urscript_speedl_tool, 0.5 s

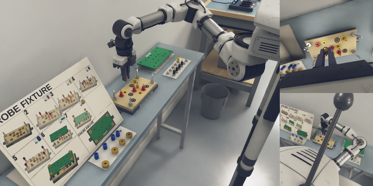R -69 603 891, 0 100 0, 51 0 86, 12. Base. Camera 710, -1 61 79, 100 1 0

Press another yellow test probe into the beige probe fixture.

speedl(in_tool([0.003, -0.015, 0.084, 0.00, 0.00, 0.00]), a=5)
rq_move(254)
set_base([0.000, 0.000, 0.000])
